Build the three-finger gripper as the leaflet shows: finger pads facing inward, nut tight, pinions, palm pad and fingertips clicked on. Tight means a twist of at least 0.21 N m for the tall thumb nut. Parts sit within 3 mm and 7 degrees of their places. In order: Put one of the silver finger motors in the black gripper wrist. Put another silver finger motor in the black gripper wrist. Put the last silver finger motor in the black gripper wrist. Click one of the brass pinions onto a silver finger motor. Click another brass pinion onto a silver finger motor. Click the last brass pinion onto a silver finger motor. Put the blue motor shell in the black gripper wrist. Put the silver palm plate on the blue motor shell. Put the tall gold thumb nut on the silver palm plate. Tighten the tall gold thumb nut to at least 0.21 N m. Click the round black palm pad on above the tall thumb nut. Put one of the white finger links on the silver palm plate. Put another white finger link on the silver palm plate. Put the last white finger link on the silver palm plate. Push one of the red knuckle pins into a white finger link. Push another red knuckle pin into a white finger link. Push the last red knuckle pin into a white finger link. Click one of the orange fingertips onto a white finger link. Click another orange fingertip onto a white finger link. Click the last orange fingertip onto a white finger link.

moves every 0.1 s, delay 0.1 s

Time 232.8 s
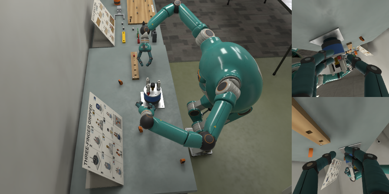C550 R498762553497573432598489483021t500480646i512518647m488518647e559698633 L502755450496555583411461522032t500525645i512476647m488476647e575737383

R475506542523505497500e489487486 L496500488482518518500
R475505542523505497500e487488484 L497501488482519517500
R475505541522505497500e483494483 L496501489482520516500
R474505541522505497500e481498482 L496501489482521516500
R475507541522506496500 L496502489482522514500
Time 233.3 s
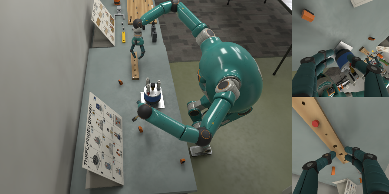C550 R485765578496595468595494469021t500480646i512518647m488518647e553693626 L500756443498579561442450564032t500525645i512476647m488476647e568732386

R476506538521505495500 L496502488482523513500
R485504523513503497500 L496503488483524511500
L497504489483524510500
L497504489482525508500
L497504489482526506500e490490508
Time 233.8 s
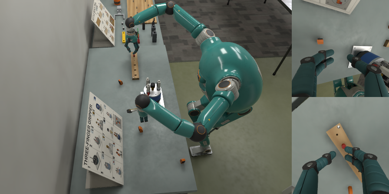C550 R476767594500600495592498460021t500480646i512518647m488518647e545693618 L498758435499595533488468594032t500525645i512476647m488476647e563728390

L496505489483527504500e492486507
L496505487485528503500e493487506
L496506486488530502500e497493503
L496508485492533502500
L496509486496535501500
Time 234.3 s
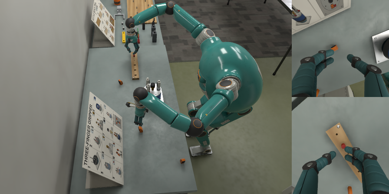C550 R476767594500600495592498461021t500480646i512518647m488518647e545693618 L496761428501600504540496592032t500525645i512476647m488476647e559722393

L497509490499537501500
L499510495500538500500
L500510498500538500500
L500511500500537501500
L500510500500535501500
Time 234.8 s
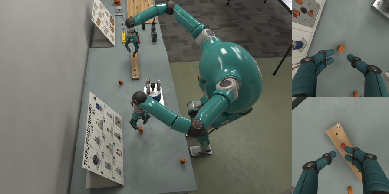C550 R476767594500600495592498461021t500480646i512518647m488518647e545693618 L495766423501600500589499545032t500525645i512476647m488476647e560724392

L500506500500522500500
L500502500500508500500
hold
hold
R504508499501500500500
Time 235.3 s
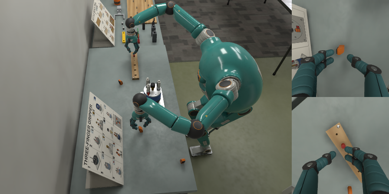C550 R476767594500600495592498461021t500480646i512518647m488518647e545693618 L495769423500600500599500512032t500525645i512476647m488476647e560725392

R508517499
R506520499
R502517499
R500510500
hold
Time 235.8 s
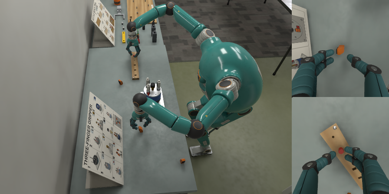C550 R478775593500600496592498461021t500480646i512518647m488518647e545695619 L495769423500600500599500513032t500525645i512476647m488476647e560725392

hold
Rt500505500i500495500m500495500
Rt500506500i500494500
Rt500506500m500495500
Rt500506500i500494500m500494500
Rt500506500i500494500m500495500
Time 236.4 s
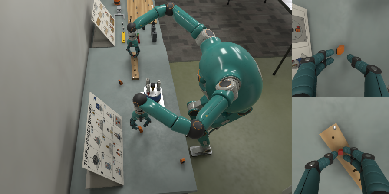C550 R478775593500600495592498461012t500485646i512514647m488514647e545695619 L495769423500600500599500513032t500525645i512476647m488476647e560725392

Rt500500499i500499500m500494500
Ri500499499m500494500
Rt500503499i500496498m500499499
Rt500511497i500491497m500496498
Rt500517493i500486495m500492495
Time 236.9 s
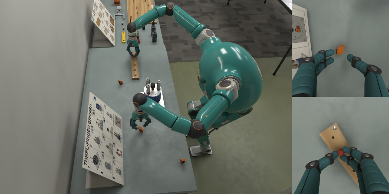C550 R478775593500600495592498461006t500487645i512513647m488506647e545695619 L495769423500600500599500513032t500525645i512476647m488476647e560725392

Rt500519491i500482493m500489495
Rt500516492i500481492
Ri500480491
Ri500479491
hold
R500496499
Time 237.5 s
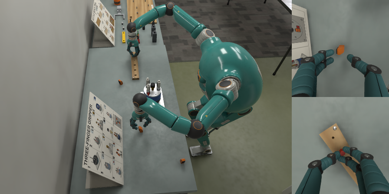C550 R478775593500600496592498461000t500492645i512514648m488500643e545696619 L495769423500600500599500513032t500525645i512476647m488476647e560725392

R500492499
R500493500
hold
hold
hold
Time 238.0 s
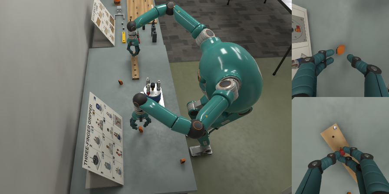C550 R478773593500600496592498461000t500492645i512513648m488500643e546695619 L495769423500600500599500513032t500525645i512476647m488476647e560725392

R501488494496499499500
R504477486492499499500
R508479474485499499500
R511488465480499498500e507501508
R511493462478498498500e505505508
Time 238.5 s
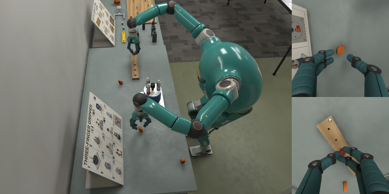C550 R480766587501599483593493463000t500492645i512513648m488500643e548694621 L495769423500600500599500513032t500525645i512476647m488476647e560725392

R511494461477498498500e505508509
R512494461476498498500e503510508
R512493461476498498500
R512494461476498498500
R512494461477499497500t500514493i500478490
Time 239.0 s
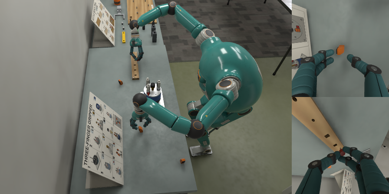C550 R486762564505583444593476473000t500492645i512513648m488500643e550698625 L495769423500600500599500513032t500525645i512476647m488476647e560725392

R512494460477499497500
R511494460477498497500
R511495460476498497500
R512495460476498496500e492518497
R512495460477498496500
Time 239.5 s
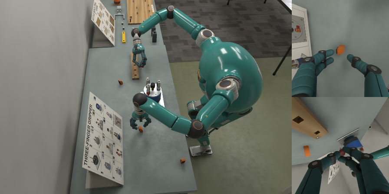C550 R492758542511551415592463490000t500492645i512513648m488500643e547707626 L495769423500600500599500513032t500525645i512476647m488476647e561725392

R511495460477499497500
R511495460477499496500
R511495460477499496500
R512495459477498496500
R511495462478499496500
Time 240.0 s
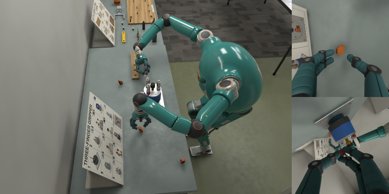C550 R499754519517510402590457511000t500492645i512513648m488500643e541721622 L495769423500600500599500513032t500525645i512476647m488476647e561725392

R506497477486500497500
R502499493
hold
Rt500513494
R500502500
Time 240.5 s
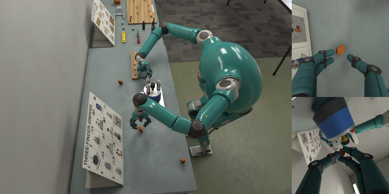C550 R502752508518489402588457521000t500492645i512513648m488500643e538732617 L495769423500600500599500513032t500525645i512476647m488476647e561725392

R500509495501499500500e496500494
R500515491503499500500
R500511493
hold
L500500501
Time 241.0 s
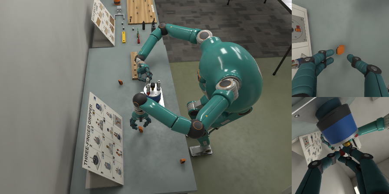C550 R502757506519492402587456521000t500492645i512513648m488500643e536733614 L495769423500600500599500513032t500525645i512476647m488476647e561725392

hold
hold
R500500498
R500500496
R500500494
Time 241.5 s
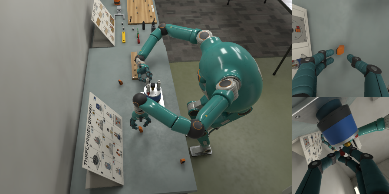C550 R502757506519492402587456521000t500492645i512513648m488500643e536733614 L495769423500600500599500513032t500525645i512476647m488476647e560725392

R500500494i500478489
hold
hold
hold
hold
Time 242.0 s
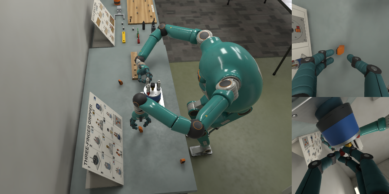C550 R502757503519492402588456521000t500492645i512513648m488500643e535734613 L495769423500600500599500513032t500525645i512476647m488476647e560725392

R500500493
R501500487
R501500488
R500500493
R500500496
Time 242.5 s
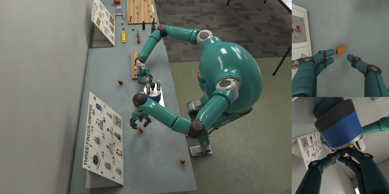C550 R502757500519492402588456520000t500492645i512513648m488500643e534734611 L495769423500600500599500513032t500525645i512476647m488476647e560725392

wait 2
R500500498t500512495i500477488
R500500500t500509497i500482492m500497498
Rt500503499i500494498m500499499
Rt500500499i500501500m500501500
Rt500498499i500502500m500502500
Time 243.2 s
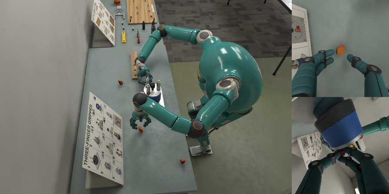C550 R502757500519492402588456520000t500492645i512514648m488500643e534734611 L495769423500600500599500513032t500525645i512476647m488476647e560725392

Rt500497500i500502500m500503500
Rt500495500i500503499m500504500
Rt500493501i500504499m500512502
Rt500494501i500502499m500512503
Rt500496501i500499500m500510503
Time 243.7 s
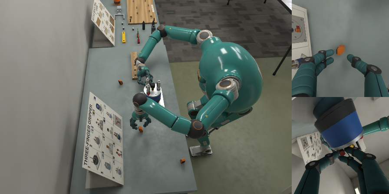C550 R502757499519492402588456521006t500488644i512518648m488504643e534735611 L495769423500600500599500513032t500525645i512476647m488476647e560725392

Ri500498500
R500500502t500498500i500498499m500503500
R499499508t500499500m500502500
R499498514
R499498517
